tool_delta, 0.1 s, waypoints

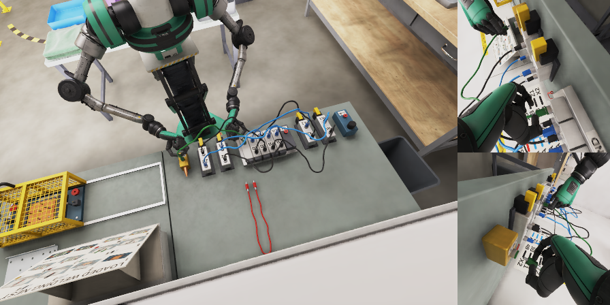R -309 888 441, 24 31 -92, 97 0 25, 3, tips 19 34 106, 19 57 108, 6 46 63, -10 43 56, -22 42 51. L -22 903 537, 62 34 -71, 74 6 67, 10, tips 17 -29 107, 18 -64 108, 6 -44 65, -10 -42 57, -22 -41 52. Base. Camera 992, -8 89 45, 100 9 0

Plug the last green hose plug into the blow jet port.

R500500500500500500498t500507497i500493496m500499501r500499501l500500500 L487501476500500500501t501500500i500499500m500500508r500502509l501502507 B500501500
